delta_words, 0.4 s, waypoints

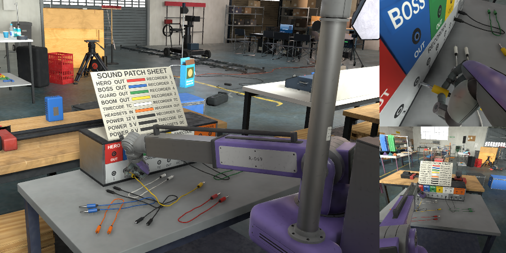R -220 711 1638, -48 86 20, 75 28 60, 0, tips 18 35 104, 19 58 104, 7 33 70, -8 29 65, -17 31 57. Base. Camera 751, 1 28 96, 100 -4 0

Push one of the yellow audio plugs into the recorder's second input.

R left 2 down 1 away 4 tipnear 1 tipright 1 open 1t502519486i504482487m500500500r500500498l501500501 B500500500
